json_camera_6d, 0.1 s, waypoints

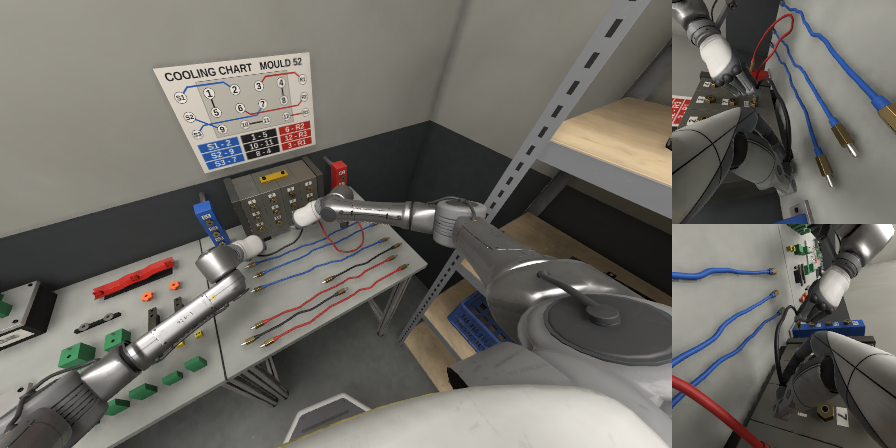R -139 -4 876, -32 9 94, -86 39 -33, 0, tips 18 40 122, 20 62 124, 7 48 68, -11 46 60. L -306 99 808, -43 18 89, -75 48 -46, 0, tips 18 -40 123, 19 -62 124, 7 -49 69, -11 -46 61. Base. Camera 712, 0 -69 -73
{"right": {"position": [-0.139, -0.004, 0.876], "rotation": [0.402, 0.915, 0.047, -0.859, 0.394, -0.327], "gripper": 0.000, "thumb": [0.018, 0.040, 0.122], "index": [0.020, 0.062, 0.124], "middle": [0.007, 0.048, 0.068], "ring": [-0.011, 0.046, 0.060]}, "left": {"position": [-0.306, 0.099, 0.808], "rotation": [0.508, 0.858, 0.076, -0.747, 0.483, -0.457], "gripper": 0.000, "thumb": [0.018, -0.040, 0.123], "index": [0.019, -0.062, 0.124], "middle": [0.007, -0.049, 0.069], "ring": [-0.011, -0.046, 0.061]}, "base": [0.000, 0.000, 0.000]}

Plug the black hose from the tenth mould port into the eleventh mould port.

{"right": {"position": [-0.143, -0.007, 0.879], "rotation": [0.400, 0.915, 0.044, -0.860, 0.392, -0.327], "gripper": 0.000, "thumb": [0.021, 0.065, 0.111], "index": [0.024, 0.038, 0.110], "middle": [0.007, 0.048, 0.068], "ring": [-0.011, 0.046, 0.060]}, "left": {"position": [-0.306, 0.099, 0.809], "rotation": [0.508, 0.858, 0.075, -0.748, 0.483, -0.456], "gripper": 0.000, "thumb": [0.018, -0.046, 0.120], "index": [0.020, -0.055, 0.121], "middle": [0.007, -0.048, 0.068], "ring": [-0.011, -0.046, 0.061]}, "base": [0.000, 0.000, 0.001]}
